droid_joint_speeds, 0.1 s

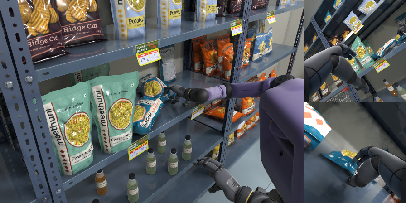R joints 69 47 -54 110 -9 -101 76, 642 -380 957, 47 -46 -75, 54 -53 66, 45, tips 16 10 105, 26 71 106, 7 71 106. L joints 52 71 -48 121 -57 -5 132, 565 218 974, 63 -56 -53, -42 33 -85, 83, tips 17 11 104, 26 -92 107, 7 -92 107. Torso joints 218. Camera 732 795 1547, 0 -89 -46, -100 0 -1

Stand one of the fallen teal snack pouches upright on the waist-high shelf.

[0.04, 0.01, 0.13, -0.29, 0.24, 0.23, -0.09, 0.44, 0.000, 0.000, 0.000, 0.000, 0.000, 0.000, 0.000, 0.000, 0.000, 0.01, 0.00, -0.01, 0.00, 0.00, 0.00, 0.00, 0.00, 0.000, 0.000, 0.000, 0.000, 0.000, 0.000, 0.000, 0.000, 0.000, 0.000]
